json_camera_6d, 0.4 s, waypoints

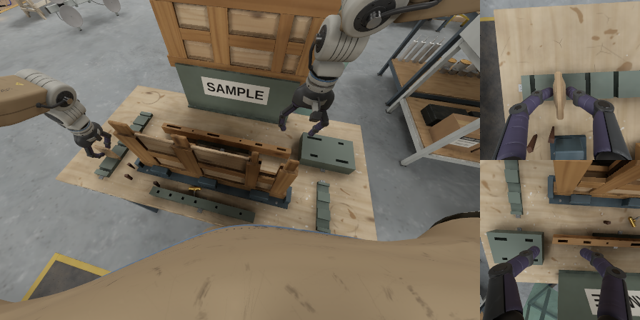R 175 -92 485, -1 51 86, -97 -21 12, 66, tips 0 -42 146, 0 41 147. L -544 -40 643, -27 41 87, 25 -84 48, 18, tips 0 17 146, 0 -17 147. Base. Camera 610, 0 -49 -87
{"right": {"position": [0.175, -0.092, 0.485], "rotation": [-0.238, 0.835, -0.496, -0.971, -0.208, 0.116], "gripper": 0.066, "thumb": [0.000, -0.042, 0.146], "index": [0.000, 0.041, 0.147]}, "left": {"position": [-0.544, -0.040, 0.643], "rotation": [-0.929, -0.349, -0.124, 0.253, -0.842, 0.476], "gripper": 0.018, "thumb": [0.000, 0.017, 0.146], "index": [0.000, -0.017, 0.147]}, "base": [0.000, 0.000, 0.000]}

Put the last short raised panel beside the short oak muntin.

{"right": {"position": [0.175, -0.092, 0.485], "rotation": [-0.238, 0.835, -0.495, -0.971, -0.208, 0.116], "gripper": 0.065, "thumb": [0.000, -0.042, 0.146], "index": [0.000, 0.041, 0.147]}, "left": {"position": [-0.544, -0.040, 0.643], "rotation": [-0.929, -0.349, -0.124, 0.253, -0.842, 0.476], "gripper": 0.000, "thumb": [0.000, -0.006, 0.134], "index": [0.000, 0.017, 0.127]}, "base": [0.000, 0.000, 0.000]}
